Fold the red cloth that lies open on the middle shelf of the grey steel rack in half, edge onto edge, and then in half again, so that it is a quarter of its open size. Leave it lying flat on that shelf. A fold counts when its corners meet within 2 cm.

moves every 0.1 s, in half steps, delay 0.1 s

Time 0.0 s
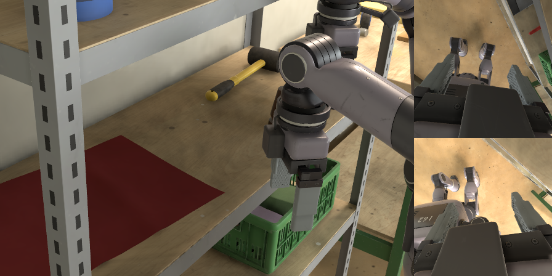C530 R558615489500600500483500599094e612589529 L536629423500600500482500598094e587595376

hold
L500498500
R500502500e500496503 L500494500e500494500
Re501492507 L500488500e500486500
Re502488509 L500484500e500482500
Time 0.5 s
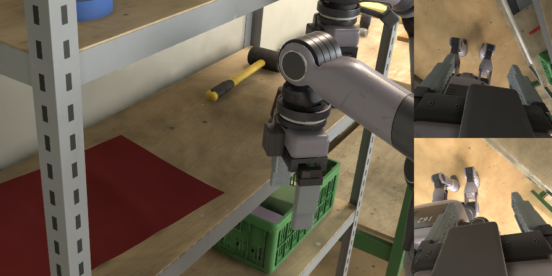C530 R558616489500600500483500599094e612589529 L536628422500600500482500598094e587594376

Re502484509 L500478500e500476500
Re502480512 L500472500e500472500
Re500478513 L500468500e500468500
Re499476514 L500466500e499464498
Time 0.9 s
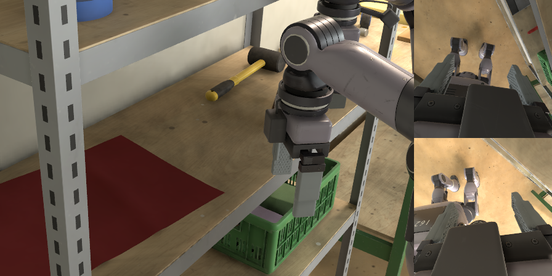C530 R558615489500600500483500599094e612585531 L536623422500600500482500598094e587589376

Re500474516 L500464500e499462498
Re499472514 L500462500e500460500
Re499472514 L500460500e500460500
Re499472514 L500458500e500460500
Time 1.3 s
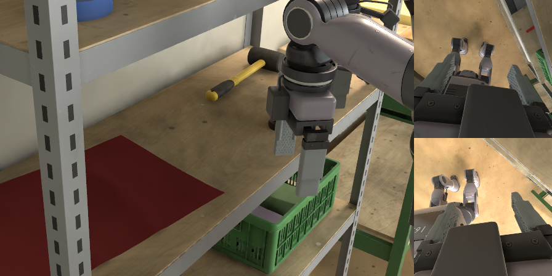C530 R558616489500600500483500599094e612579534 L536614422500600500482500598094e587581376

Re497472513 L500458500e500460500
Re497472513 L500462500e500460500
Re496470511 L500464500e500460500
Re498472510 L500466500e500464500
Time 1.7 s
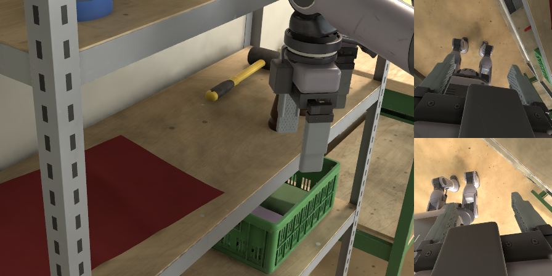C530 R558616489500600500483500599094e611573537 L536605422500600500482500598094e587572376

Re496476508 L500470500e500468500
R498498501e496482508 L500474500e500474500
Re497484505 L500478500e500480500
L500484500e500486500
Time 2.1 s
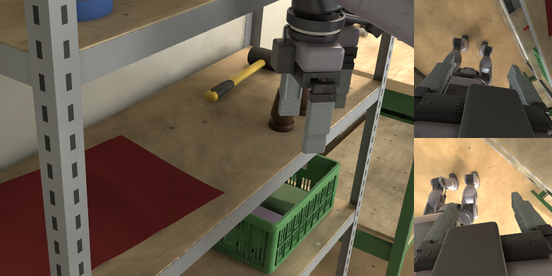C530 R558615489500600499483500599094e611568539 L536598422500600500482500598094e587564376

L500490500e500490500
hold
hold
hold
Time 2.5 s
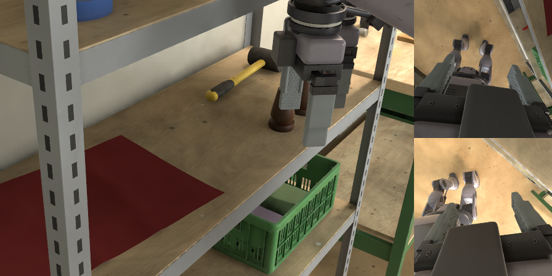C530 R558616489500600499483500599094e610566539 L536596423500600500482500598094e587562376

hold
R500518497500502500500
R499542496500506500500
R499566496500510500500
R499582493500512500500
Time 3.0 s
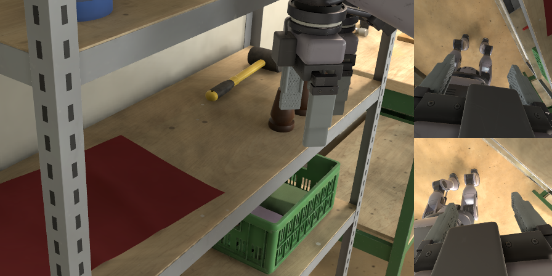C530 R558620489500600500485500599094e609567540 L536596422500600500482500598094e587562376

R499588493500512500500e480504501
R499586493498510501500e478500495
R499570493498508501500e478498495
R501548494500508500500e481498495
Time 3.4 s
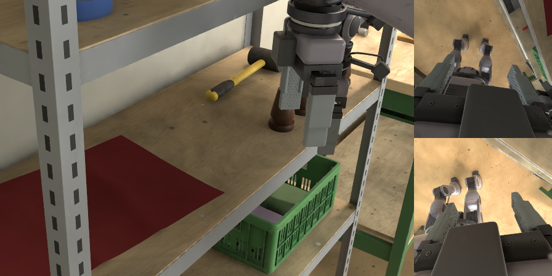C530 R558639487500600499494501600094e605568540 L536596422500600500482500598094e587562376

R500524497
R500506500
hold
hold
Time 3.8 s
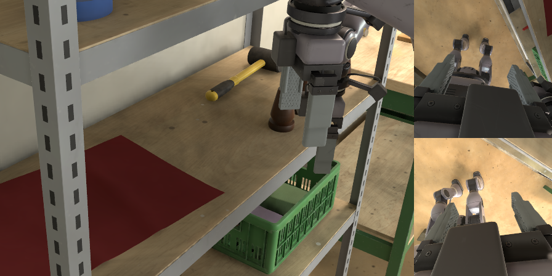C530 R558646487500600500498500600094e602567539 L536596422500600500482500598094e587562376

hold
hold
R500498503498504501500
R499496508497508503500
R499496511497510503500
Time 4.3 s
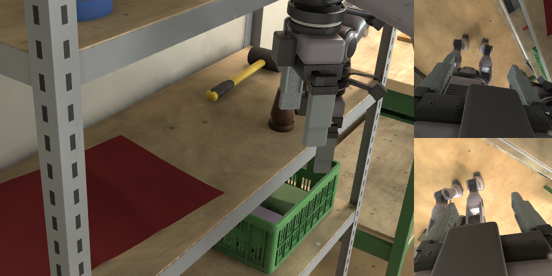C530 R558646487500600499499501600094e602568540 L536596422500600500482500598094e587562376

R499496514497514503500
R498496517496518501500e519520520
R497496518493520501500e519528526
R498496520491524502500e524532527
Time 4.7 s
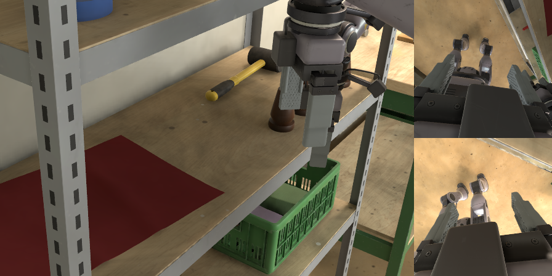C530 R557645490498600496509504599094e606571543 L536596422500600501482500598094e587562376

R500496518491526502500e526536528
R501500517490526500500e523542528
R501502517489526499500e520546528
R501504514487524497500e517550527
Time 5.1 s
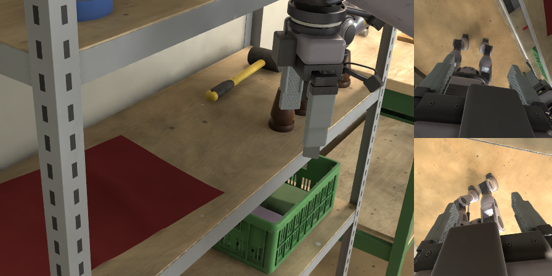C530 R557644494495599489528512595094e612579550 L536596422500600501482500598094e587562376

R501506507486524496500e510556528
R501510504485524494500e505560525
R500512500485520494500e499562521
R499512493487518493500e490564519
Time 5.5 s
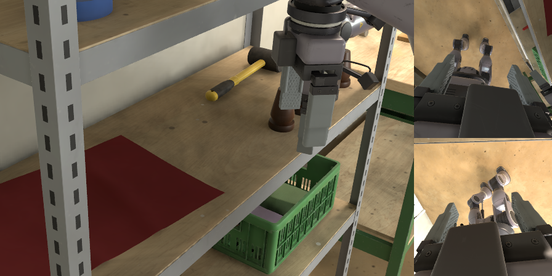C530 R557646496495598479546521586094e614592556 L536596422500600501482500598094e587562376

R500512487489516493500e480562514
R498512481491514492500e472558510
R498510478492510491500e463552505
R497510477495508491500e457548501
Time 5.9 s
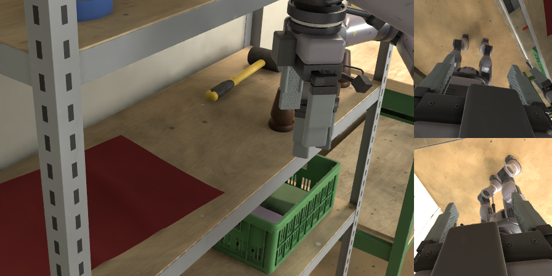C530 R557648494497595470558526577094e611605559 L536596423500600501482500598094e587562376

R495508475498506491500e455536498
R495506475501504492500e449528495
R495504475505504493500
R494504477509504495500
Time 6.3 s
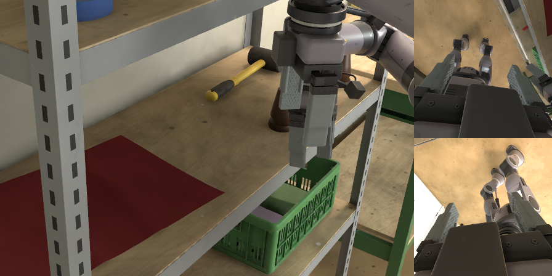C530 R556650488503595468563523574094e601614559 L536596422500600500482500598094e587562376

R494502479510502497500e449506485 Le498500501
R492498484512502498500e456494484
R493496485516502500500e452486482
R493498488516502500500e458484483 Le500500500
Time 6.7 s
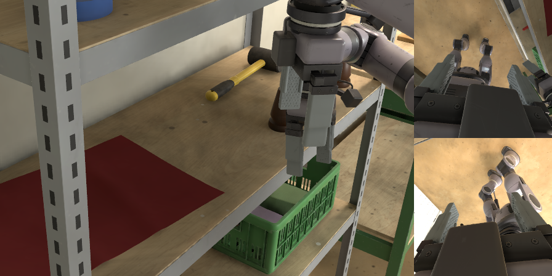C530 R555651484505596474565517574094e590616556 L536596423500600500482500598094e587562376

R492498494516502500500e465480482
R492494496515504503500e468482482
R493492498514504504500e475480485
R494494499514502504500e480478488
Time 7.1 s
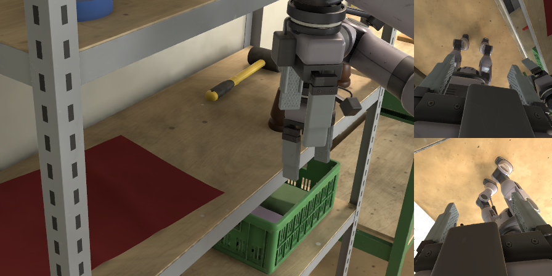C530 R553650482504599487567507574094e581612552 L536596422500600500482500598094e587563376

R493496501514502504500
R494496502511504504500
R494496502507504502500e491488492
R496496501504502502500
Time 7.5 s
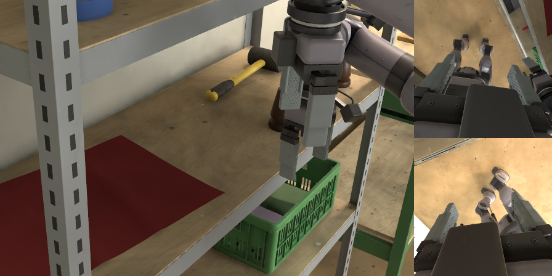C530 R552649482501600497569501572094e577609549 L536596422500600500482500598094e587562376

R498498501504500502500
hold
R500500500
hold
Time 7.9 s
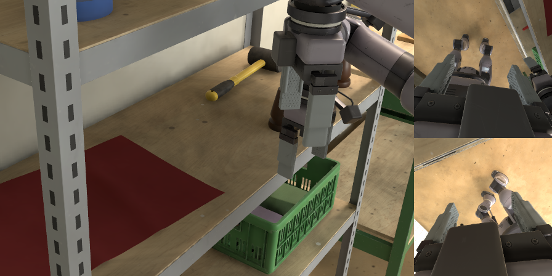C530 R551648482500600500569500572094e576607549 L536596423500600500482500598094e587562376

hold
R480502504
R455502508
R430504513
R411506518e480494485
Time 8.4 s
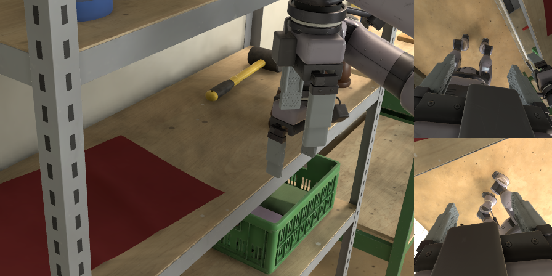C530 R544649483500600500569500572094e575608548 L536596423500600500482500598094e587562376

R403506520
R403504520
R404506519500500500500
R401506518
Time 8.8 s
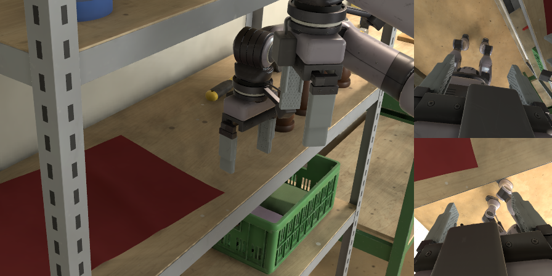C530 R523650488501600500570499572094e569607544 L536596422500600500482500598094e587562376

R401506518498500501500
R401506518
R401506518
R401508518
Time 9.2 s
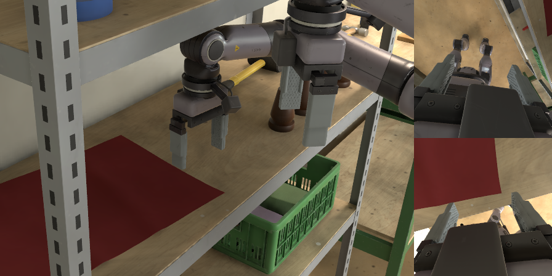C530 R502652493501600500570499572094e560607536 L536596423500600500482500598094e587562376

R403518517
R410526516
R429532511
R454530507
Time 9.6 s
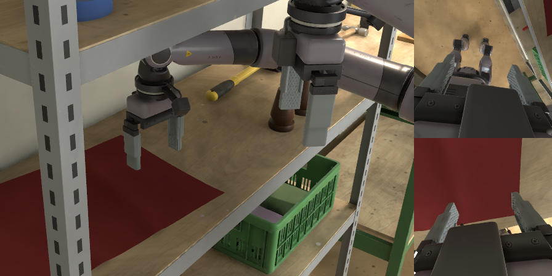C530 R482656497501600500570499572094e550608522 L536596423500600500482500598094e587562376

R477518503
R493506501
hold
R500500500
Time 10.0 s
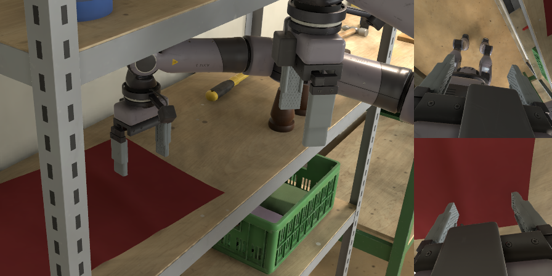C530 R477660498500600500569500572094e547610516 L536596422500600500482500598094e587562376

R500504500
R500522500
R500540500
R498546501
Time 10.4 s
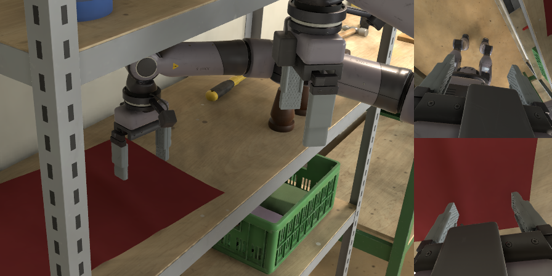C530 R477663498500600500569500572094e547611517 L536596422500600500482500598094e587562376

R500544500
R500532500
R500520500
R500510500
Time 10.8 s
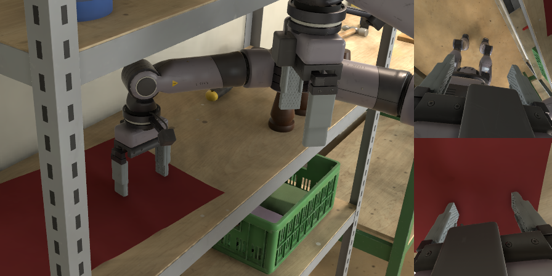C530 R477671498500600500569500572094e547615517 L536596423500600500482500598094e587562376

R501506502
R513506510
R526506520500498500500
R541504531500496500500
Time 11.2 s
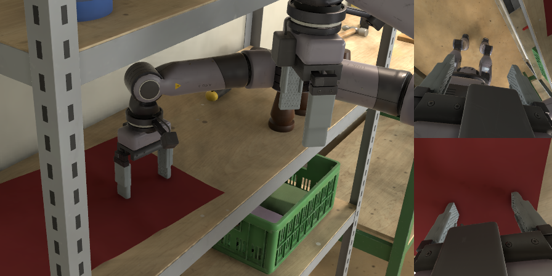C530 R479673499500600500569500572094e548616519 L536596422500600501482500598094e587562376

R553504539499494498500
R558504543499494498500
R558506543500494500500
R561506543500494500500
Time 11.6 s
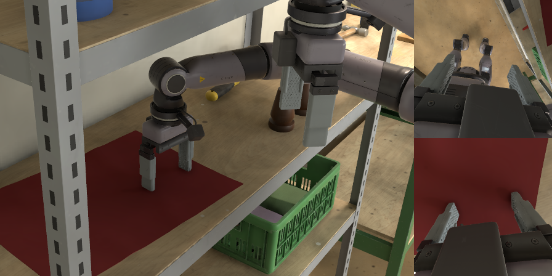C530 R491673507500600500566500575094e556616533 L536596422500600501482500598094e587562376

R561506543499496498500
R559506544499496498500
R559506544499494498500
R559506544499494498500
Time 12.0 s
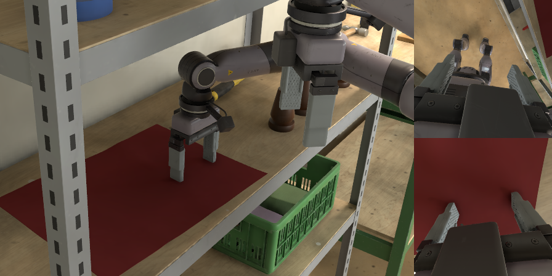C530 R504673517500600500563500577094e569616545 L536596422500600501482499598094e587562376

R559506544499494498500
R558506543499494498500
R557506541500494500500
R548506536
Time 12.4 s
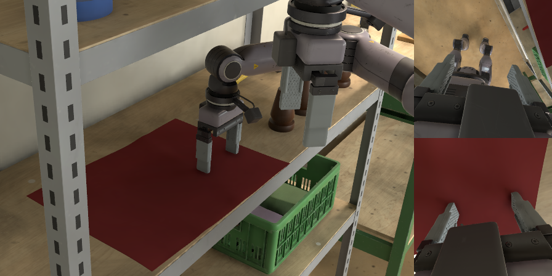C530 R517673526500600500560500580094e582617553 L536596422500600501482499598094e587562376

R534506526499498498500
R519506513
hold
hold
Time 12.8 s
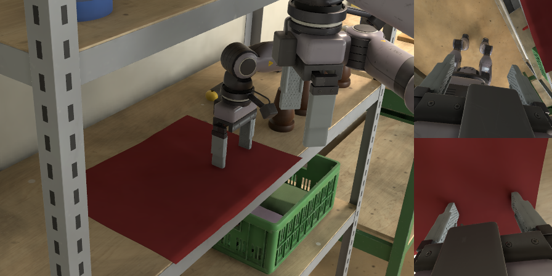C530 R523673530500600500559500581094e591617556 L536596422500600501482500598094e587562376

hold
R511506507
R519502510
R515488509
R501470502500498500490
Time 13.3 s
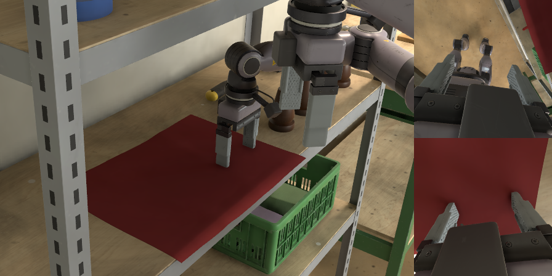C530 R526673532500600500559500581094e593617557 L536596422500600500482500598094e587562376

R477456478501498502492
R455452457501500502487
R440464443501502502500
R437480438503502503483
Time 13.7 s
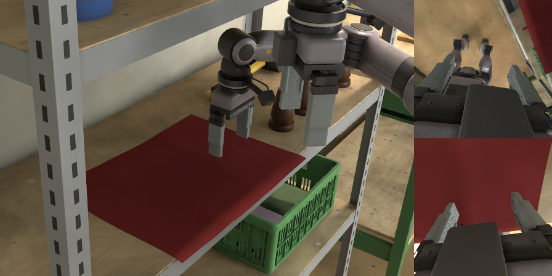C530 R519663525499600501558500581092e587616555 L536596422500600500482500598094e587562376

R437492438504500505500
R435498439503500503496e433488456
R434500438503500503500
R434500435504500505495
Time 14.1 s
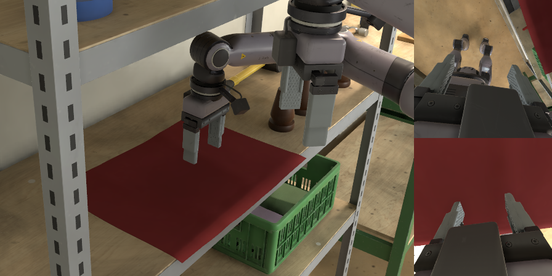C530 R504662512497600503559500581073e571614546 L536596423500600500482500598094e587562376

R435502437502500506500
R434500438502500506496
R435500437
R434500435503500503496
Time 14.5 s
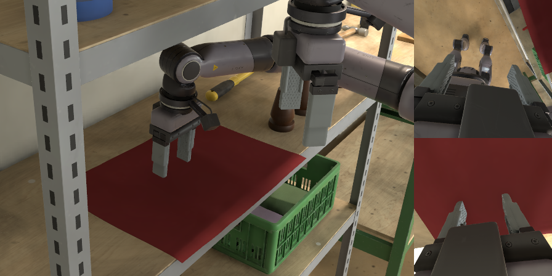C530 R490662497494600505559499581064e557613533 L536596423500600500482500598094e587562376

R435500437502502506500
R435502437502500506496
R435510439504500505500
R442520444
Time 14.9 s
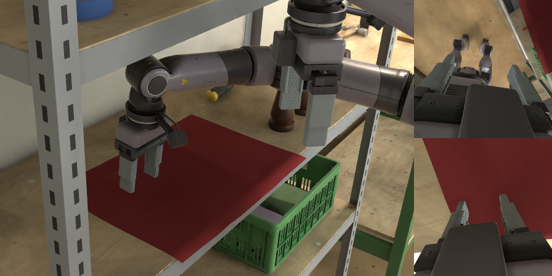C530 R475662483491599507559499581056e546613514 L536596423500600500482500598094e587562376

R464532465501500504500
R486538489
R496526501
hold
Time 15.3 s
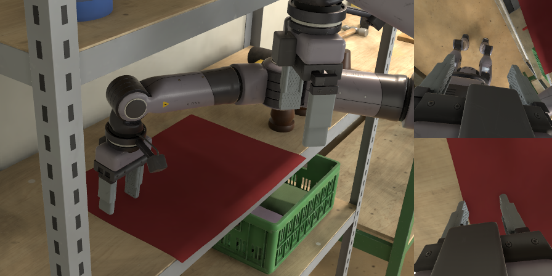C530 R469669477490599508559500581056e541615500 L536596423500600500482500598094e587562376

hold
hold
hold
hold
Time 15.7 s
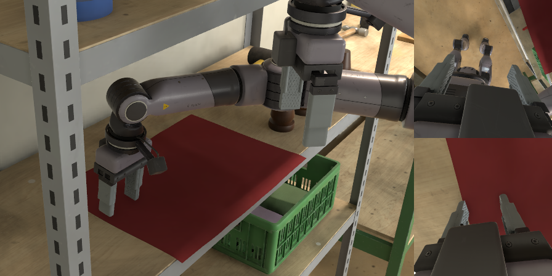C530 R468669477489599508559500581056e541616500 L536596422500600500482500598094e587562376

R500504497
R501512494
R499518493
R497520497
R500516500
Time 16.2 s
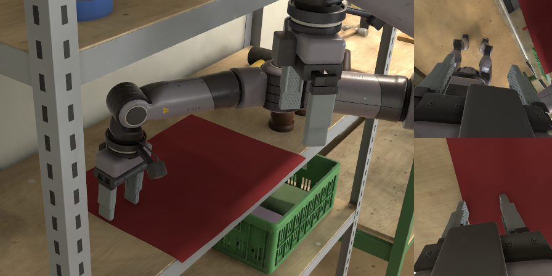C530 R468672476489599508559500581056e541617499 L536596423500600500482500598094e587562376

R500512500
R500512500502500499496
R499510498
R497510497500500500492
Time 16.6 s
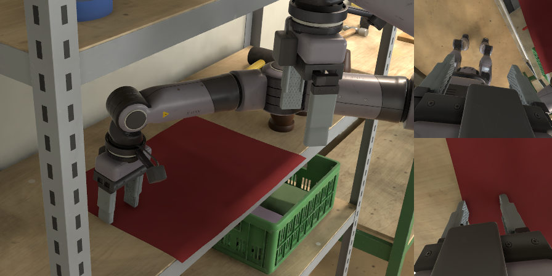C530 R468673476489599508559500581056e541617499 L536596422500600500482500598094e587562376

hold
R499508498500500500496
R497508497
R497508497500500500494
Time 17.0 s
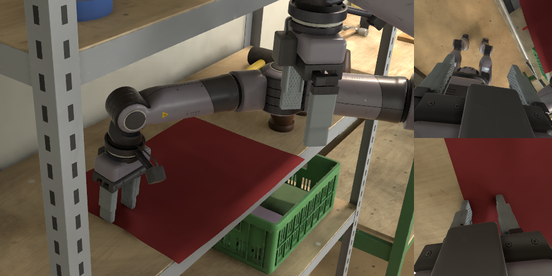C530 R468673476489599508559500581045e541617498 L536596422500600500482500598094e587562376

R496508495
R497508497500500500492
R497508497
R497508497500500500492
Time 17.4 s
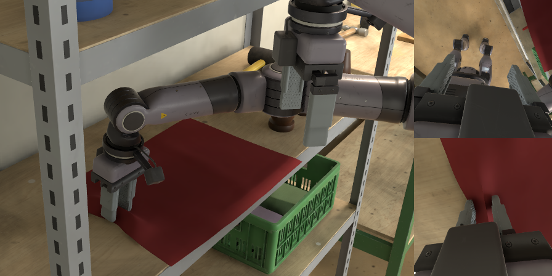C530 R467673475489599508559500581031e540617497 L536596422500600500482500598094e587562376

hold
R497508497502500499492
R498508494
R498508494499500498493
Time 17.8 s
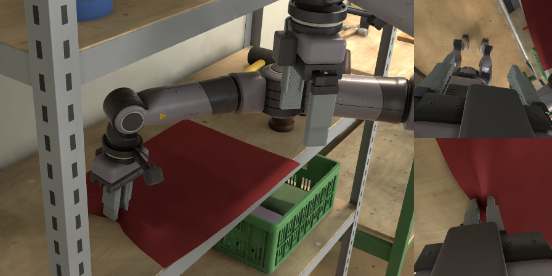C530 R467673474489599509559500581015e540617495 L536596423500600500482500598094e587562376

R497508497
R497508497
hold
R497510497
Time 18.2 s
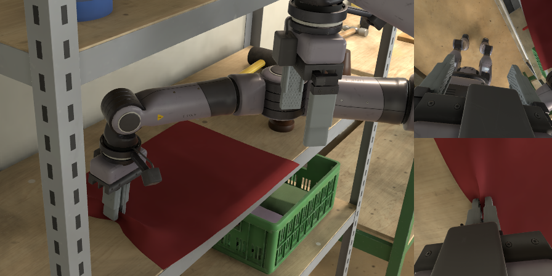C530 R467673474489599508559500581009e540617494 L536596422500600500482500598094e587562376

R497510497
R497508497
hold
hold
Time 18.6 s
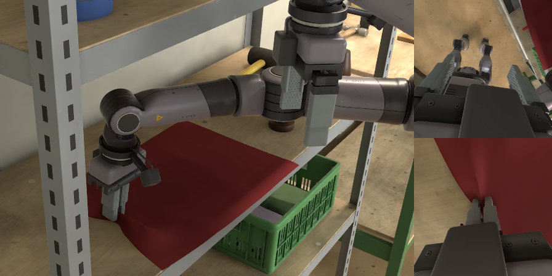C530 R466673473489599508559500581009e540617492 L536596422500600500482500598094e587562376

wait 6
R499506498
R499504498
hold
R500504500
hold
hold
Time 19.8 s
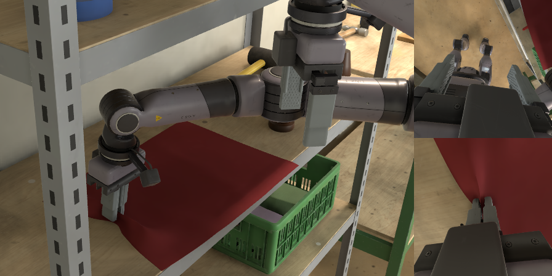C530 R466673473490599508559500581008e540617492 L536596422500600500482500598094e587562376

R500502500500500500505
hold
hold
hold
R500504500500502500494
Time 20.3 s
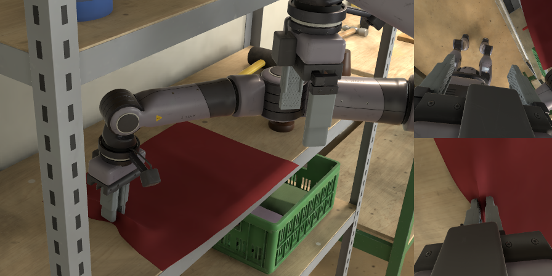C530 R466673473489599508559500581013e540617492 L536596422500600500482500598094e587562376

R500504500500502500494
R500502500500500500494
hold
R500504500500500500495
hold
